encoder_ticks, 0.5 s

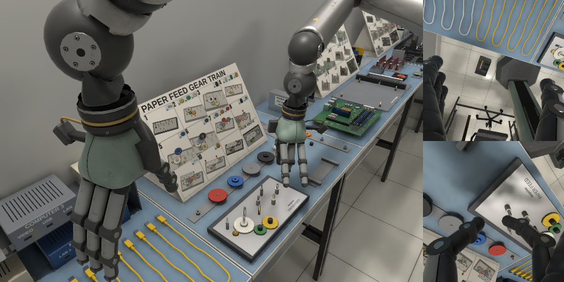R joints 105 39 -115 128 -64 -4 50, 418 -133 900, 7 12 -99, -58 81 6, 23, tips 0 -21 145, 23 102 130, 0 19 147, -23 100 131. L joints -18 145 18 113 -56 42 -125, 474 340 1121, 0 0 -100, 0 -100 0, 126, tips 0 76 145, 23 -74 147, 0 -74 147, -23 -74 147. Torso joints 726. Base. Camera 233 533 1426, 44 -71 -55, -87 -49 -5
3242,2493,738,3505,1324,2004,2622,23,0,-21,145,23,102,130,0,19,147,-23,100,131,1843,3700,2256,3332,1415,2528,626,126,0,76,145,23,-74,147,0,-74,147,-23,-74,147,726,0,0,2048

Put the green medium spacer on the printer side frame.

3242,2491,738,3504,1323,2004,2623,56,0,-43,150,23,102,129,0,44,152,-23,103,129,1843,3700,2256,3332,1415,2528,626,126,0,76,145,23,-74,147,0,-74,147,-23,-74,147,726,0,0,2048
